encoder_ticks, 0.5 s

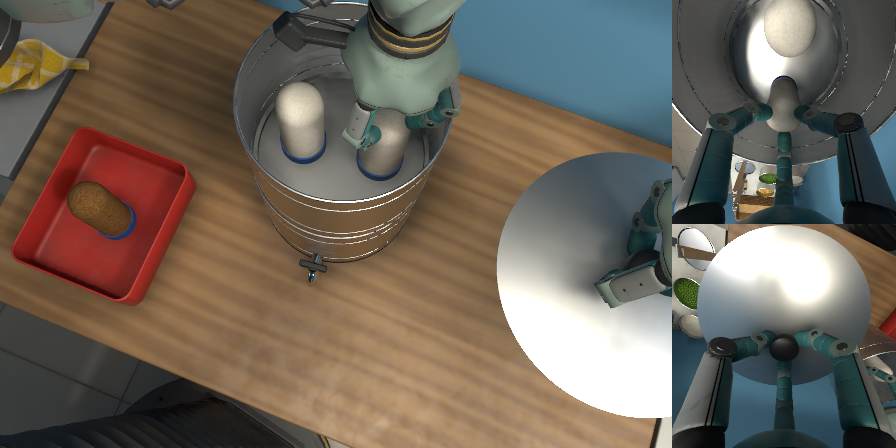R joints 102 36 -88 82 -125 124 93, 561 -232 365, 0 0 -100, 0 100 0, 22, tips 0 -20 146, 17 12 146, -14 9 146. L joints 100 4 -107 58 -103 98 73, 603 12 277, 0 0 -100, 62 78 0, 31, tips 0 22 146, 20 -12 146, -21 -11 146. Torso joints 442. Camera 368 -74 797, 21 13 -97, 54 -84 1
3206,2462,1046,2984,623,3462,3110,22,0,-20,146,17,12,146,-14,9,146,3191,2092,832,2710,880,3166,2882,31,0,22,146,20,-12,146,-21,-11,146,442

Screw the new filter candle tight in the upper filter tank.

3207,2462,1045,2984,623,3463,3109,7,-2,0,136,-10,-3,128,12,-4,129,3198,2089,813,2714,903,3148,2450,16,0,18,144,13,-9,144,-12,-10,143,442
